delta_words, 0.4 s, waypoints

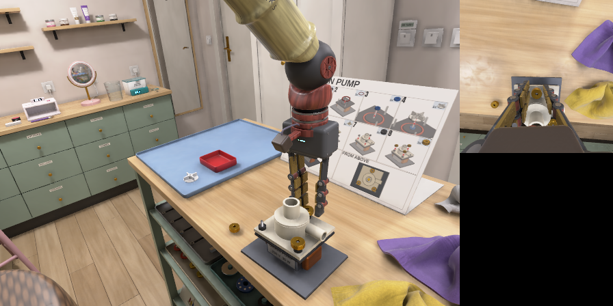R 127 367 512, 1 100 0, 69 0 -72, 32. Camera 466, -4 42 91, 99 11 0

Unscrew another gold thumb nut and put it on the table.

R right 3 up 1 near 7 cw 46 close 14
